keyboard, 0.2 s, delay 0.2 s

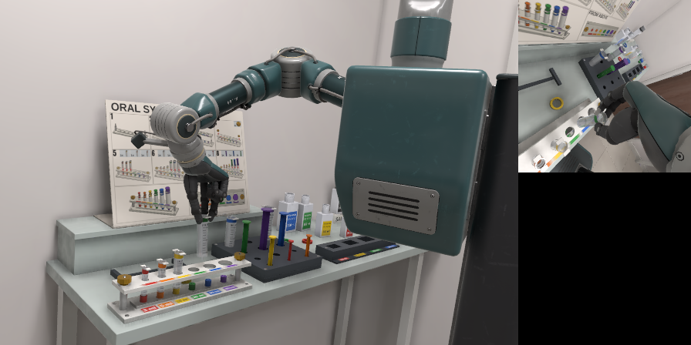R -96 239 902, 16 98 -8, 39 1 92, 16, tips 15 29 124, 24 60 126, 6 59 125, -10 42 56, -22 42 51. Base. Camera 411, 1 15 99, 100 -10 0

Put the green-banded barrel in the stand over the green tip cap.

> a1 f1 s2 x15
